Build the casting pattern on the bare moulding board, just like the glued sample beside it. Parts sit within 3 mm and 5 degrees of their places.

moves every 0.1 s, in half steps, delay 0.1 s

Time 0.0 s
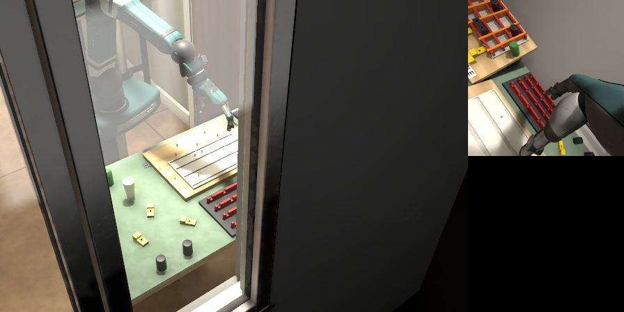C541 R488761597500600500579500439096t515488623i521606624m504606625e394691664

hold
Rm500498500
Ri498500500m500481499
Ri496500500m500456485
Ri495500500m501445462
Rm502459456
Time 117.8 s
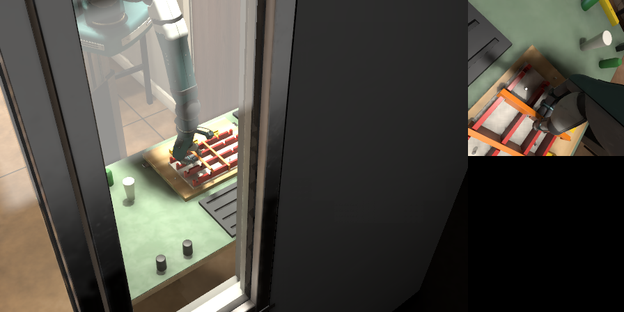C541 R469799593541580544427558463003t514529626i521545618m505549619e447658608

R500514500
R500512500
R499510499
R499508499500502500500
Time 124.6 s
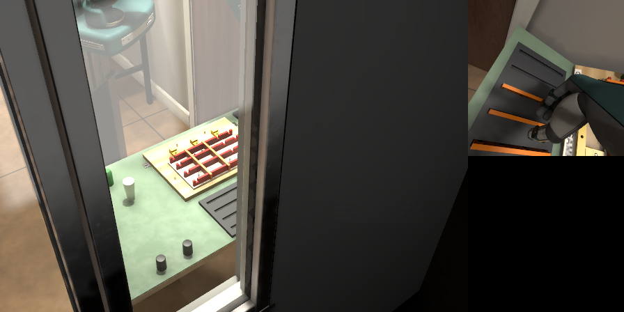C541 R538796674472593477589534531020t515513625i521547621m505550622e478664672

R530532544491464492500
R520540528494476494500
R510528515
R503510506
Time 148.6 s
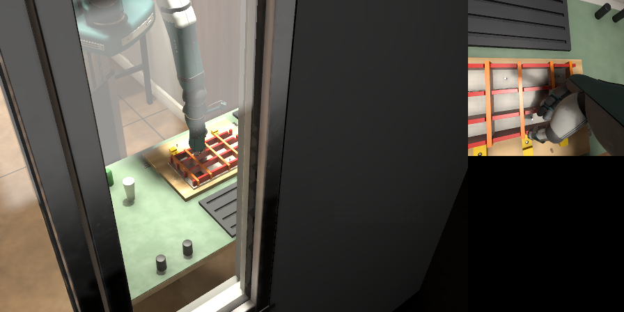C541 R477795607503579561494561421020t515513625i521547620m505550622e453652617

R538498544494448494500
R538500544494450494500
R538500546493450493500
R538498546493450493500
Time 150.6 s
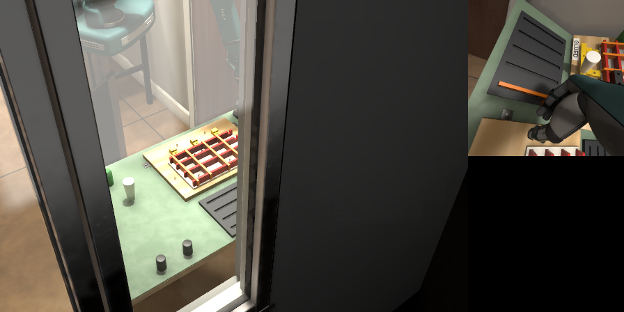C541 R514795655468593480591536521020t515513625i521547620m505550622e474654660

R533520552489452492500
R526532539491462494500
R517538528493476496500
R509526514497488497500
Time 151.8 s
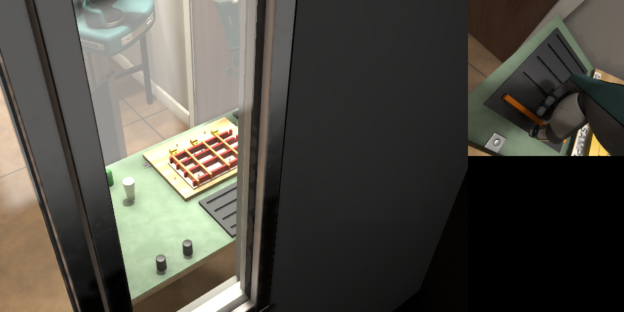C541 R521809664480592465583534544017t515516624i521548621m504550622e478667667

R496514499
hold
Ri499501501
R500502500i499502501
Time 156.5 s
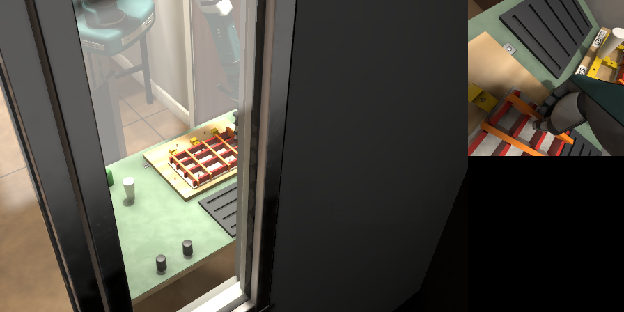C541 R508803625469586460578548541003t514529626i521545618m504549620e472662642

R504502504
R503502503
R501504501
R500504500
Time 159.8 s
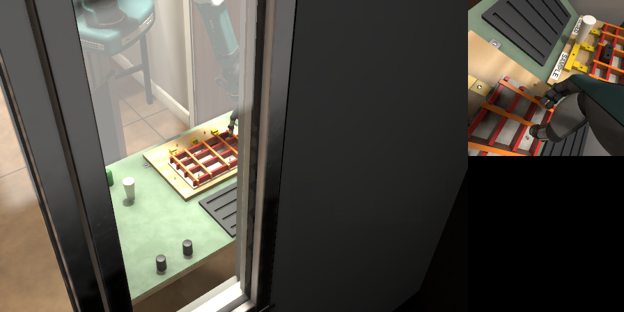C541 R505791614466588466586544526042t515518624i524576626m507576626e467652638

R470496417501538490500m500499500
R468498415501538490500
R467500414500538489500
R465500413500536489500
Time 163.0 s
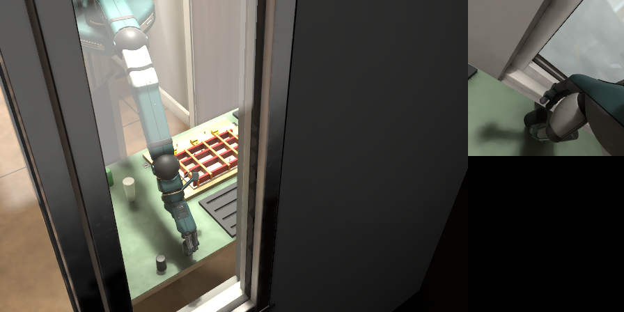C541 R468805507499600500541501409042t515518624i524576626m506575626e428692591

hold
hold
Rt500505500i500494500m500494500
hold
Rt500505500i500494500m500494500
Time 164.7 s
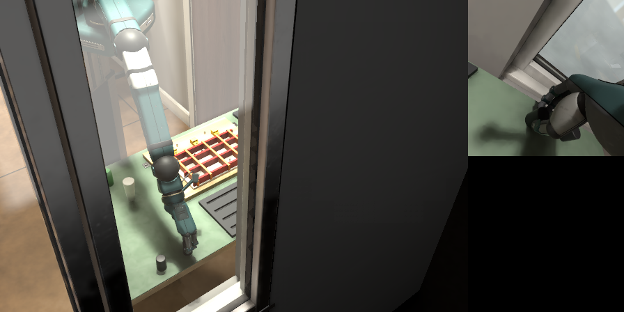C541 R468805507499600500541500409021t516527624i524563626m506563625e428692591

R507434516
R512420534500496500500
R520428559501494501500t501516496
R527450583501490501500t501518495i499491497m500491497
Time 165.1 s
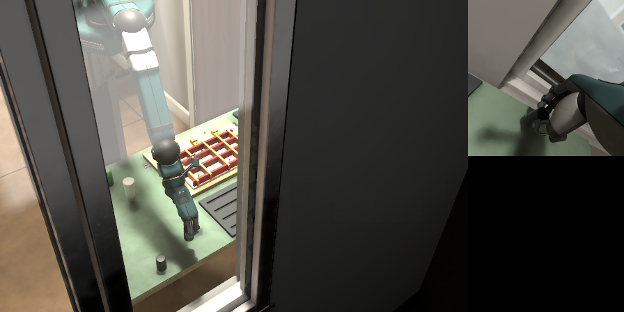C541 R470792512499600498543499410021t516527624i524563626m506563625e429678592

R535474599501488501500t501520494i498490497m500490496
R537492604501486501500t501521494
R537500607503486500500
R537502607501486499500
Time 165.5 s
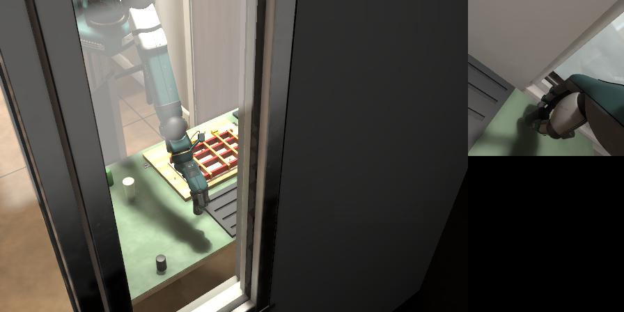C541 R476787532499600498551499414020t515527624i524563626m506563626e434662598

R539500606500484500500
R539500606500482500500
R540502607501482501500
R540502607503482500500
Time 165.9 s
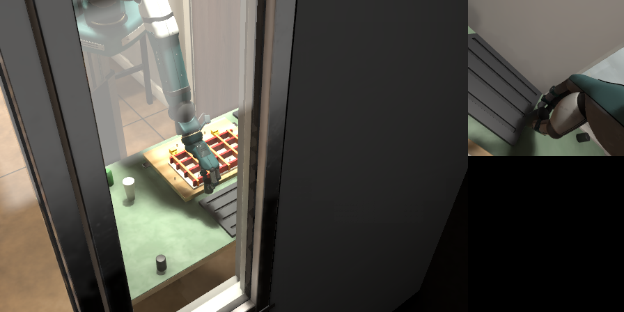C541 R484787557499600498562499422020t515528624i524563626m506563626e443654607

R539500606503482500500
R537500607501480499500
R537502607500480500500
R540502607500478500500
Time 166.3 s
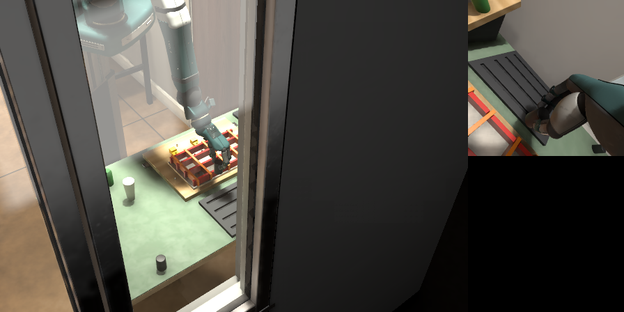C541 R491787577500600498571499430020t515528624i524563626m506563626e448651613

R539510606501478501500
R536520600503480500500
R526536573501486499500
R516544541500492500500
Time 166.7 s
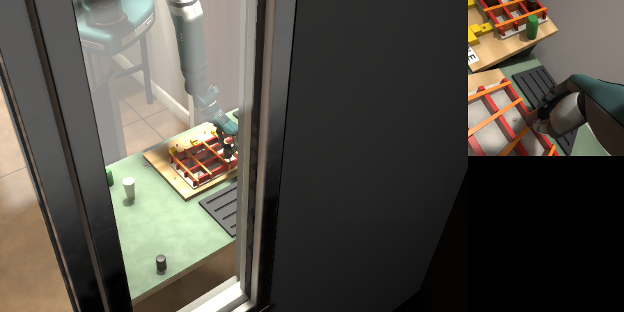C541 R498790598500600498581499442020t515528624i524563626m506563626e457651622

R509530517500496500500
hold
R501500501
hold
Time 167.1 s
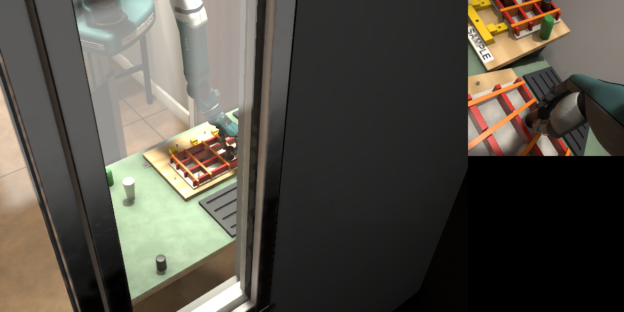C541 R499795601500600498583499444020t515528624i524563626m506563626e460656623

hold
R501500499
R501502499
R501504499
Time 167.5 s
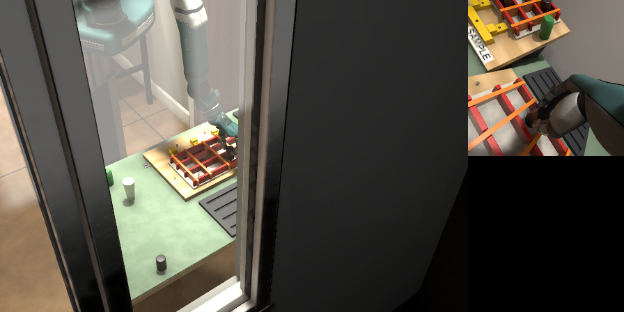C541 R499795601500600498583499444020t515528624i524563626m506563626e460656623

R500508500
R499508499
R499508499
R500510500
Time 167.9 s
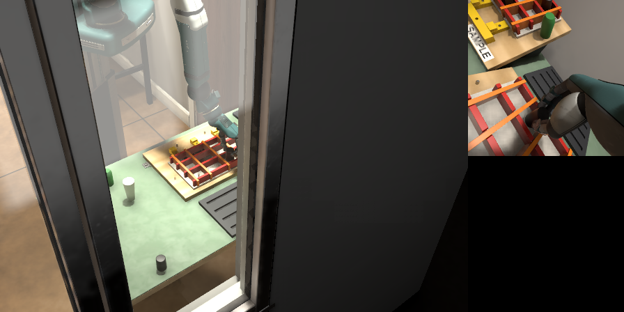C541 R499797600500600498583499444020t515528624i524563626m506563626e461658623

R500512500
R500512500
R500510500
hold
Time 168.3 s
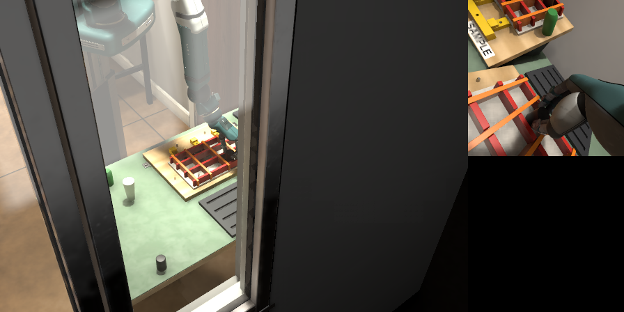C541 R499799600500600498583499444020t515528624i524563626m506563626e461660623

R500502500
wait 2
Rt501515495i499492497m500493497
Rt500505499i500497499m500497499
Rt500499500i500501500m500501500
Rt500497500i500503500m500503500
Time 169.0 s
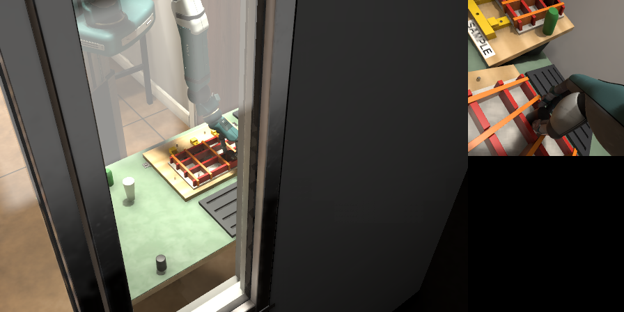C541 R499800600500600498583499444021t515527624i524563625m506563626e462660623

Rt500495500i499505500m500505500
Rt500489500i500513500m500513500
Rt500493500i500511500m500510500
Rt500497500i500506500
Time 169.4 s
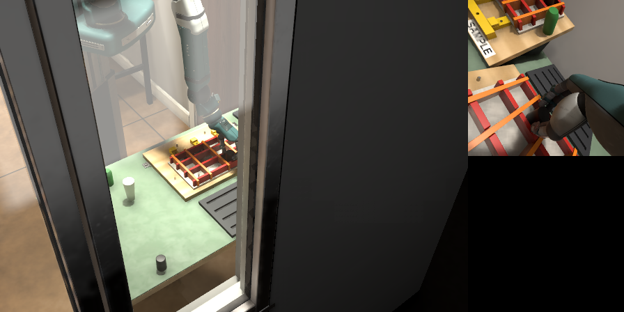C541 R499800600500600498583499444034t515521625i523569626m506570626e462660623

Rm500501500
hold
R500496500
R500480500
R497466494500502500500
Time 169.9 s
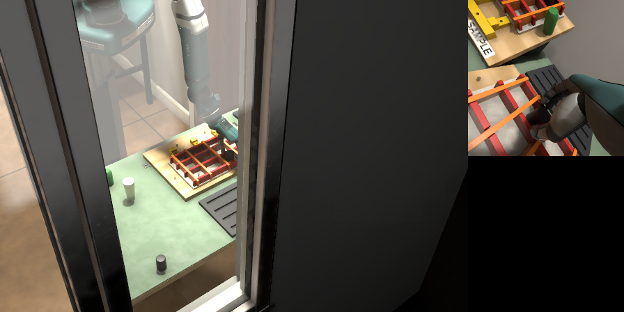C541 R499799600500600498583499444043t515518625i524576626m506576626e461659623

R483464466500510500500
R466472432501518501500
R456484411501522501500
R453494406500522500500
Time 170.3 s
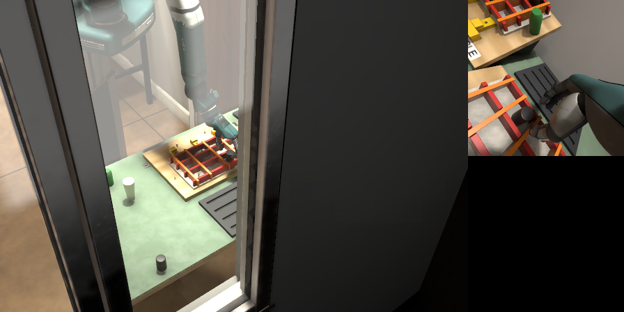C541 R495792591500600499577500437043t515518625i524576626m506576626e455654618

R451498404500522500500
R451498401499522501500
R448500401499520501500
R448500401500520500500
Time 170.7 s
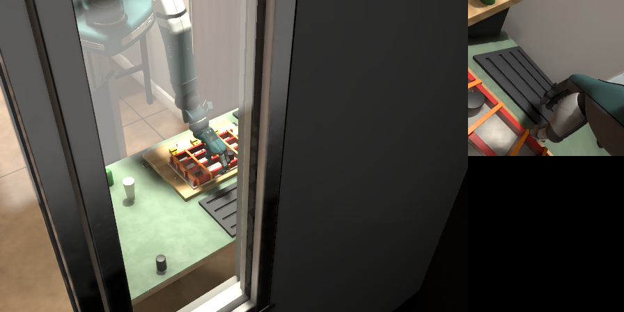C541 R486792574499600499568500426043t515518625i524576626m506576626e448655611

R448500401500520500500
R448498401500520500500
R448500401497518500500
R450500403497516500500
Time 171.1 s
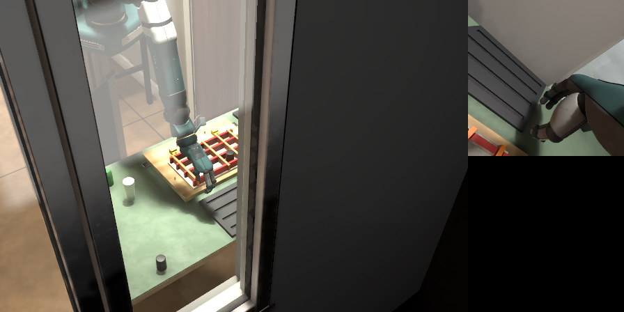C541 R475792550499600500555500416043t515518625i524576626m506576626e437659601

R448500404499516501500
R448500404500516500500
R450498403500516500500
R450498403500514500500
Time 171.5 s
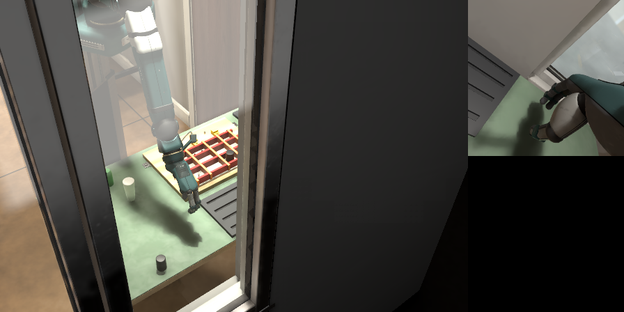C541 R465792530499600500544500410043t515518625i524576626m506576626e429665594

R450498403497514500500
R448500404497514500500
R450504406500512500500
R454508410500512500500
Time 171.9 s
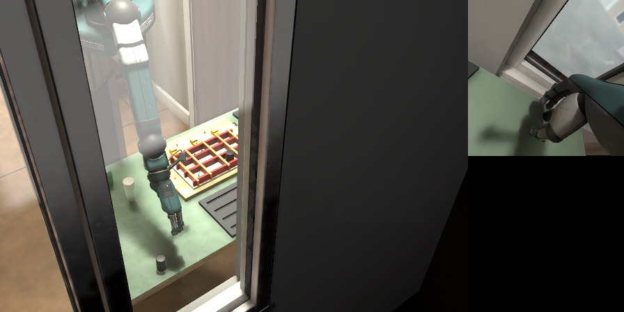C541 R457792512499600500536500407043t515518625i524576626m506576626e424672591

R461516428497508500500
R473522451497506500500
R486516475
hold
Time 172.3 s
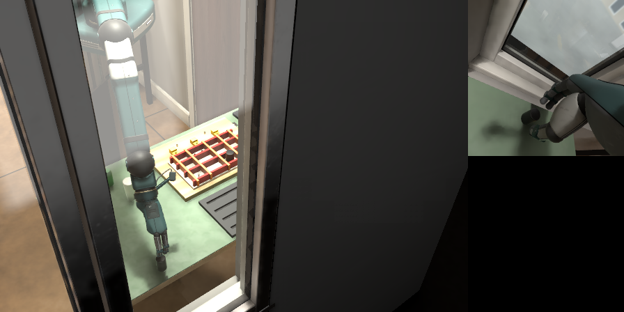C541 R449795496499600500530501404043t515518625i524576626m506576626e419685588

hold
hold
R504514493
R508530486
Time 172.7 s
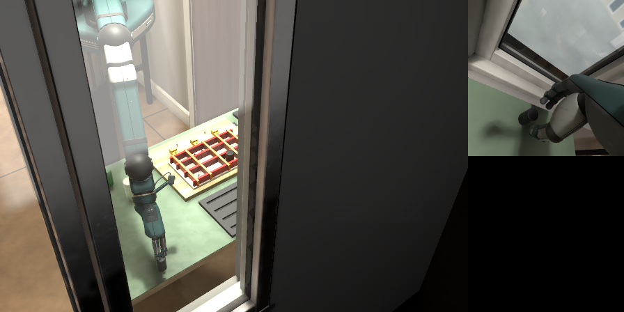C541 R448796495499600500529500404043t515518625i524576626m506576626e419687587

R507538487
R504536493
R501530499
R501522499
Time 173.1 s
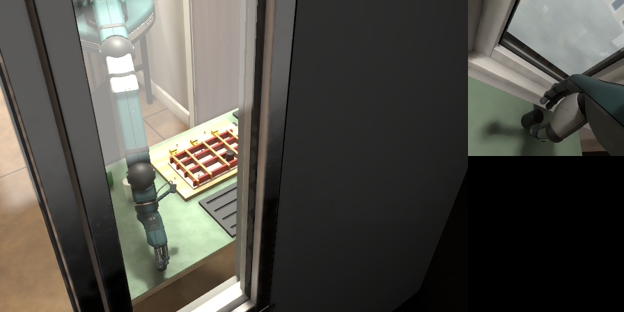C541 R450803493499600500529500404043t515518625i524576626m506576626e419699588

R501512499
hold
hold
hold
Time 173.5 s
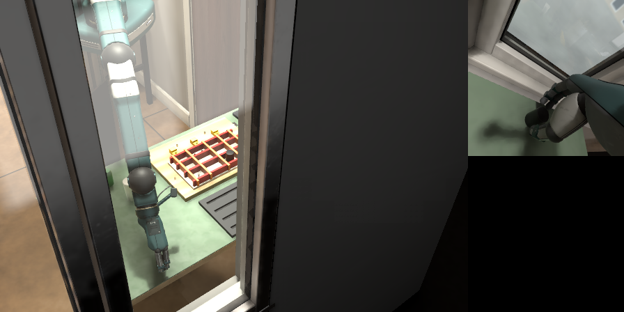C541 R450806493499600500529500404043t515518625i524576626m506576626e418703589

Rt500506500i500495500m500494500
hold
Rt500505500i500494500m500494500
Rt500505500i500494500m500494500
Rt500504500i500494500m500494500
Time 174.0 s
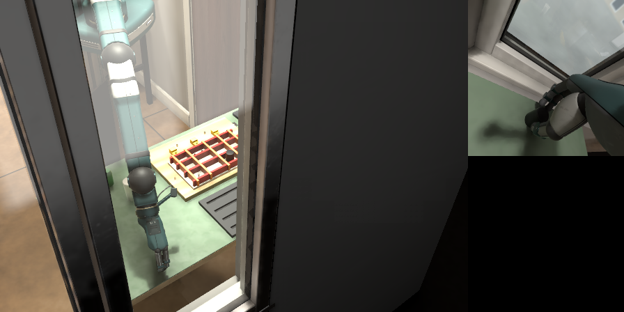C541 R450806493499600499529500404032t515523625i524570626m506570626e418703589

Rt500505500i500494500m500494500
Rt500505500i500494500m500494500
Rt500502499i500499499m500498499
Rt501510497i499496498m500496497
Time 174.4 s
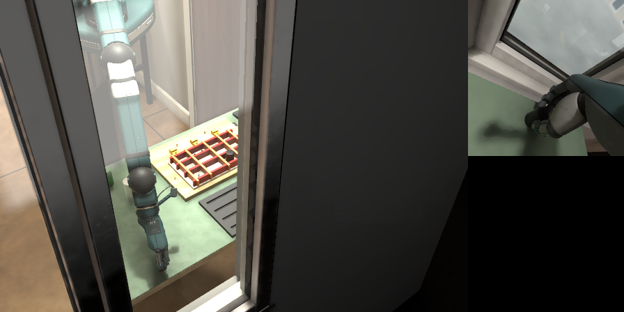C541 R450806493499600499529500404023t515526625i524564626m506564626e418703589

Rt501518495i499493497m500493496
Rt502522493i499490497m500490496
hold
Ri498490497
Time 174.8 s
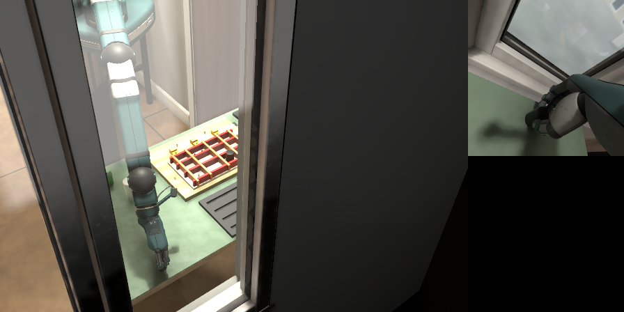C541 R450806493499600499529500404020t516528624i524564625m507564625e418703589

Rm499489496
R500490500
R499470501
R501444510500498500500
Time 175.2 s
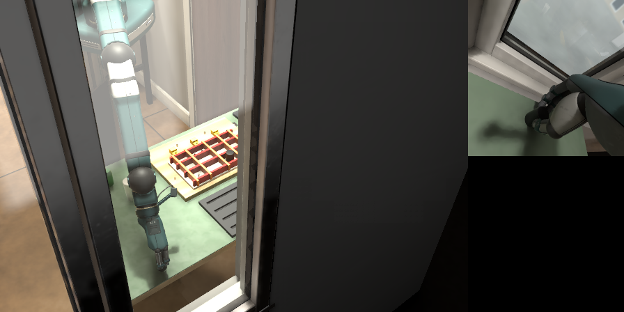C541 R450805493499600500529500404020t516528624i524564625m506564625e418702589

R507420527
R516420552500496500500
R522440580500492500500
R528466600501490501500
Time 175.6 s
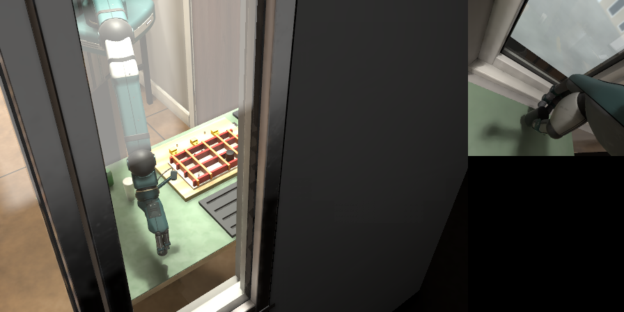C541 R452790501499600498532499405020t516529624i524564625m506563625e421674589

R530486609503490500500
R532498610503490500500
R533502611501488501500
R533502614500486500500
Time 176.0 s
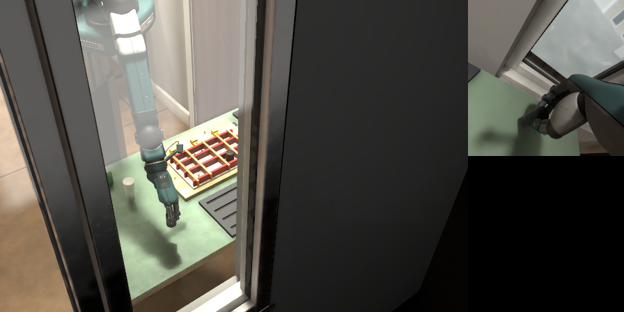C541 R457787523499600498539499408020t516529624i524564625m506563625e426659595

R532500613500486500500
R533500611503486500500
R535502613503484500500
R535502613503484500500
